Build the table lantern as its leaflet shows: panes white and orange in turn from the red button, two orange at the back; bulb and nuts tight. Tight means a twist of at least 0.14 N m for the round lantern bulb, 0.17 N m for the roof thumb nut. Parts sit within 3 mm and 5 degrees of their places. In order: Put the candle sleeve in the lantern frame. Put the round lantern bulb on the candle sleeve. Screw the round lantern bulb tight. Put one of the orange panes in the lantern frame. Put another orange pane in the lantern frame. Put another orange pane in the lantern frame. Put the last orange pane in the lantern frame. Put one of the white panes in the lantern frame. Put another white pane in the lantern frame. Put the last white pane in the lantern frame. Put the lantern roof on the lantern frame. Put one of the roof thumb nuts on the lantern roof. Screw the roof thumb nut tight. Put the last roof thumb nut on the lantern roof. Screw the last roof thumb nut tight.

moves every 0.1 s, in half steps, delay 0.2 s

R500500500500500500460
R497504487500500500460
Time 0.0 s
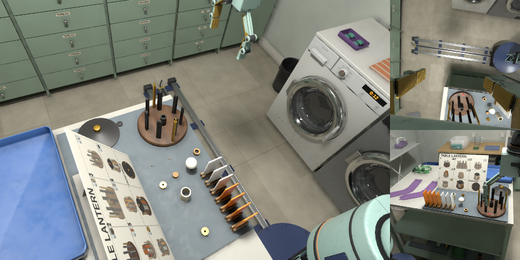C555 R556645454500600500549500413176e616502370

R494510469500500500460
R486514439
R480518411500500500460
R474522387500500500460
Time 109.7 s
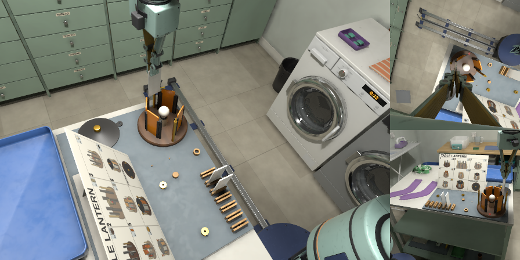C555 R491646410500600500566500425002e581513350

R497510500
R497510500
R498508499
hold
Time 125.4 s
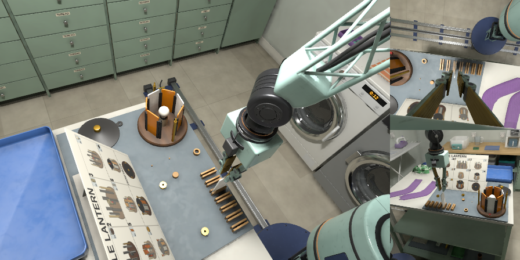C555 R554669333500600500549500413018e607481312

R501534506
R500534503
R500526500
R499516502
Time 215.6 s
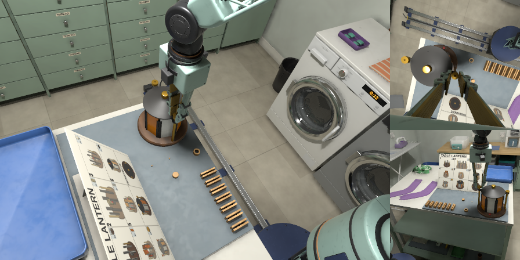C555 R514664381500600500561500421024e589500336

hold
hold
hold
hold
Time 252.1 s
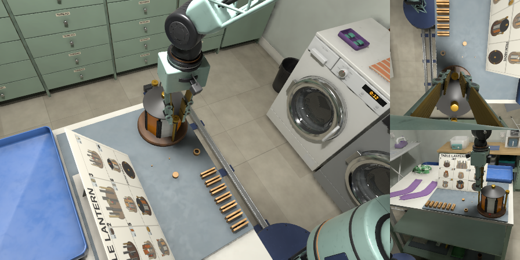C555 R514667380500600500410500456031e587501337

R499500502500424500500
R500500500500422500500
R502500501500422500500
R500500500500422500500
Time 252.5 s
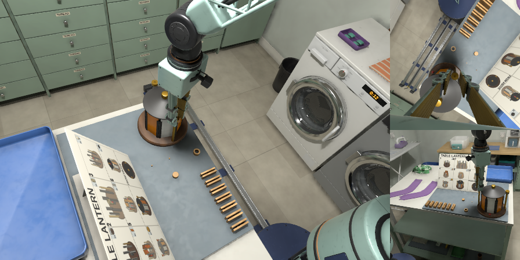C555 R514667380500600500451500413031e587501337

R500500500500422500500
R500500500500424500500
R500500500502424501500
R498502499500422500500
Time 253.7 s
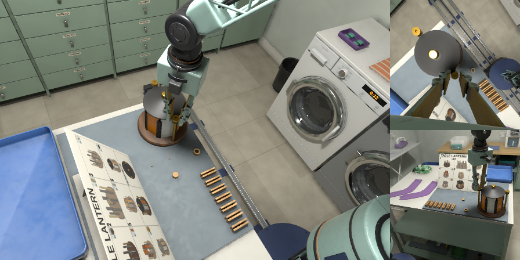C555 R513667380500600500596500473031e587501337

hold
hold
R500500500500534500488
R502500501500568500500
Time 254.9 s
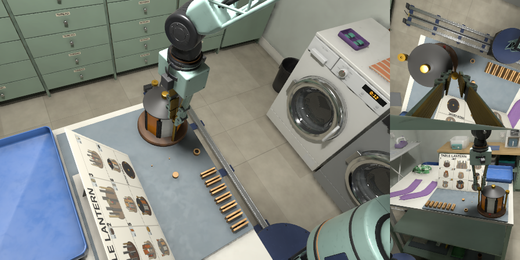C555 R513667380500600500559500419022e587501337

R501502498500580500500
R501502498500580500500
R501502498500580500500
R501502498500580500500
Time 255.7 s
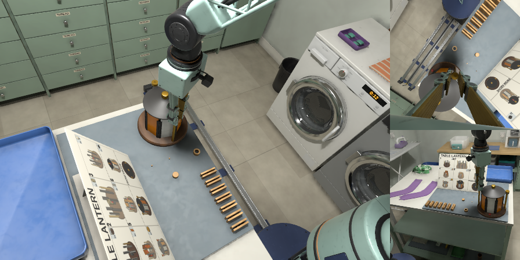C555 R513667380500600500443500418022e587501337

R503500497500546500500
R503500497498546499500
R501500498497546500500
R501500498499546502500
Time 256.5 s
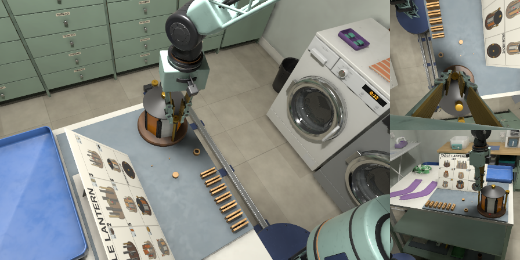C555 R514667380500600501402500482022e587501337

R500500497500546500500
R500500497500546500500
R501500498499544502500
R501500498499546502500
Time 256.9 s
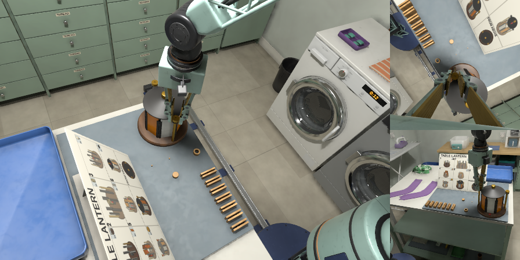C555 R514667380500600501402500518022e587501337

R501500498498546499500
R500500497498546499500
R501500498500546500500
R501500498499540502500
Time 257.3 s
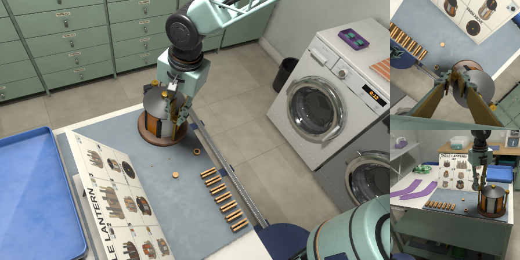C555 R514667380500600500414500551022e587501337

R501500498500528500500
R500500500500496500500
hold
hold
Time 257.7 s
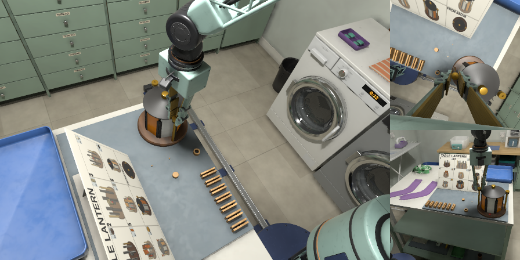C555 R514667380499600500432499573022e587501337

hold
hold
R500500500500526500500
R502500501500548500500
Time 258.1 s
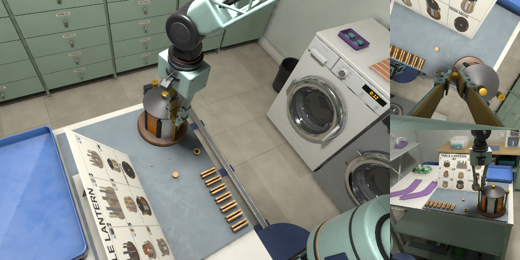C555 R514667380499600500428499570022e587501337

R502500501500536500500
R500500500500514500500
R500500500
hold
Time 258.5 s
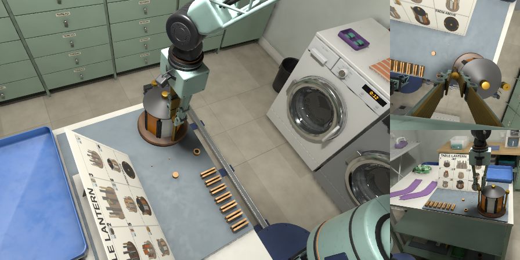C555 R514667380499600500446499584023e587501337

R500500500500504500500
R500500500500516500500
R500498500500528500500
R500498500500522500500
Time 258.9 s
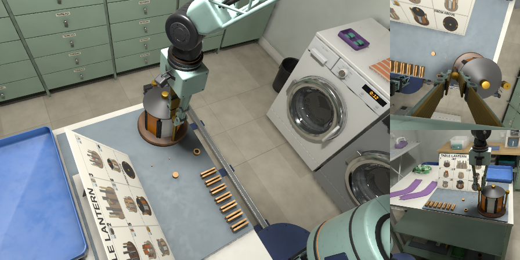C555 R514667380500600500448500585024e587501337

hold
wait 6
R500498500500502500515
R500498500500500500509
hold
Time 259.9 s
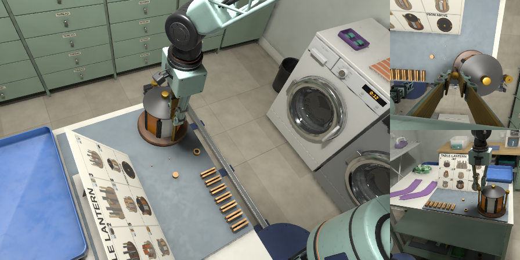C555 R514667380500600500458500591024e587501337

hold
hold
R500500500
R500488500
R499468502
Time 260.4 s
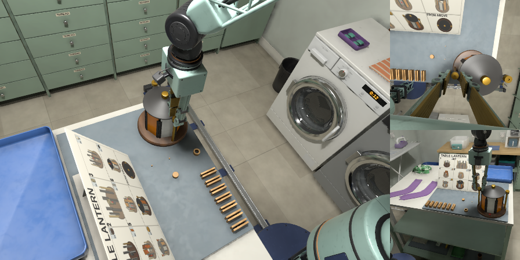C555 R514667380500600500458500591033e587501337

R511442496
R530416483
R550406471500502500540
R562416466500500500540
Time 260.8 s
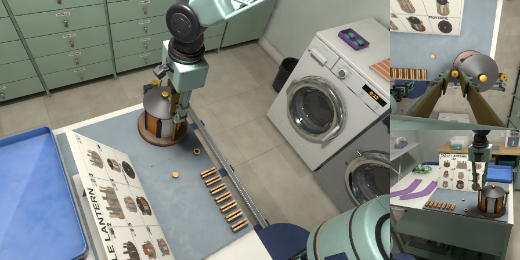C555 R514660380500600501458500591033e591498335

R558440468498500499540
R542460475498500496537
R521480487
R507494495
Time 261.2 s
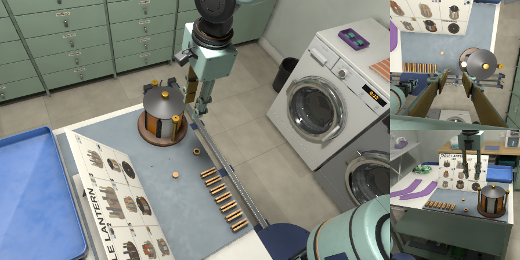C555 R526642373498600502459498591057e607484325

hold
hold
R500500500498500499500
hold
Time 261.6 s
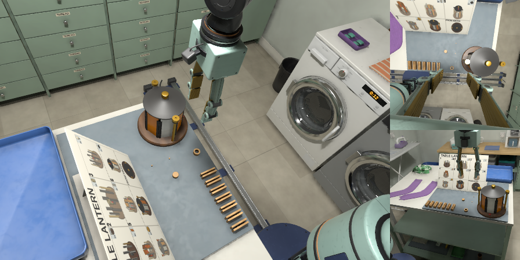C555 R529640372499600501459499591080e610482324

hold
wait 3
R500502500
hold
hold
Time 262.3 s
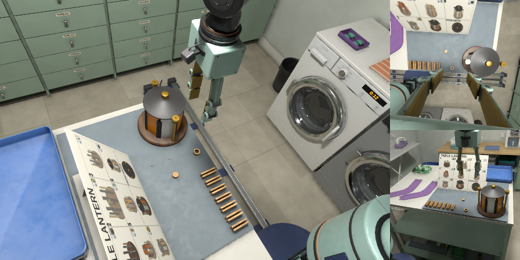C555 R529640372500600500459500591080e609483324

hold
hold
hold
hold
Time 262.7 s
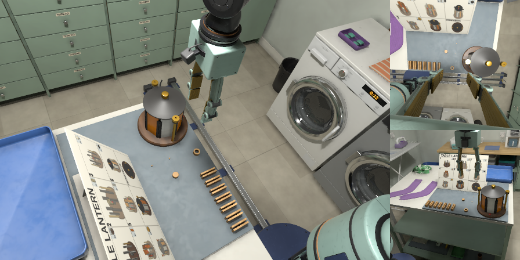C555 R529640372500600500459500591080e609483324

hold
hold
hold
hold
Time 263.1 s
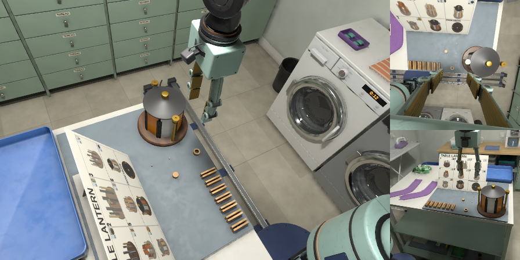C555 R529640372500600500459500591080e609483324

done
